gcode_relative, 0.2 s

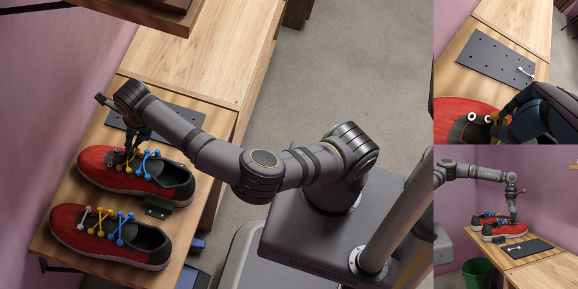R 520 57 101, 17 39 -91, -38 -82 -42, 6, tips 13 26 105, 13 52 106, 5 37 62. Base. Camera 217 901 1515, 7 -54 -84, -95 -30 11

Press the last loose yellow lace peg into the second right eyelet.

G91 G1 X4.4 Y2.8 Z1.9 A-1.7 B0.7 C-0.1 S6.4
